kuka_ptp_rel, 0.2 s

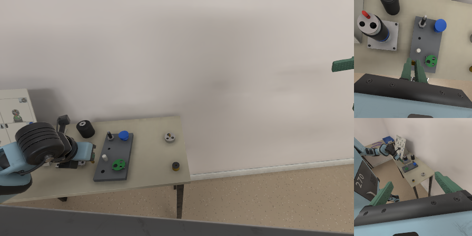R joints 62 87 -34 116 -35 62 -52, 365 -285 434, 24 88 -41, 97 -24 4, 110. L joints 20 58 -23 134 -137 91 51, 366 322 112, 39 3 -92, 7 -100 0, 11. Torso joints 514. Base. Head 4 46. Camera 97 5 600, 69 5 -72, 7 -100 0

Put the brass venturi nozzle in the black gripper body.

L: PTP_REL {A1 0.72, A2 4.11, A3 5.38, A4 -2.64, A5 6.56, A6 -0.82, A7 -1.89}
L: GRIP(0.4)
